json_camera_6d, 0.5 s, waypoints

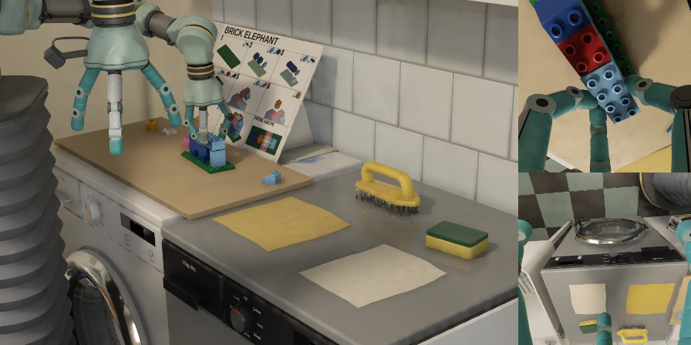R -193 -63 1227, 3 94 34, -4 -34 94, 142, tips 0 -82 147, 71 41 147, -71 41 147. L -115 -73 1959, 8 93 37, 87 -25 42, 21, tips 0 30 146, 6 -11 141, -6 -11 141. Base. Camera 664, -3 -94 -34
{"right": {"position": [-0.193, -0.063, 1.227], "rotation": [-0.999, 0.042, -0.028, -0.041, -0.336, 0.941], "gripper": 0.142, "thumb": [0.000, -0.082, 0.147], "index": [0.071, 0.041, 0.147], "middle": [-0.071, 0.041, 0.147]}, "left": {"position": [-0.115, -0.073, 1.959], "rotation": [-0.483, -0.285, 0.828, 0.872, -0.246, 0.424], "gripper": 0.021, "thumb": [0.000, 0.030, 0.146], "index": [0.006, -0.011, 0.141], "middle": [-0.006, -0.011, 0.141]}, "base": [0.000, 0.000, 0.000]}

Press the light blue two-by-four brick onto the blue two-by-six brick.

{"right": {"position": [-0.193, -0.063, 1.227], "rotation": [-0.999, 0.043, -0.028, -0.041, -0.335, 0.941], "gripper": 0.142, "thumb": [0.000, -0.082, 0.147], "index": [0.071, 0.041, 0.147], "middle": [-0.071, 0.041, 0.147]}, "left": {"position": [-0.114, -0.058, 1.964], "rotation": [-0.490, -0.284, 0.824, 0.868, -0.247, 0.431], "gripper": 0.007, "thumb": [0.000, 0.004, 0.135], "index": [-0.006, 0.004, 0.130], "middle": [0.006, 0.004, 0.131]}, "base": [0.000, 0.000, -0.001]}
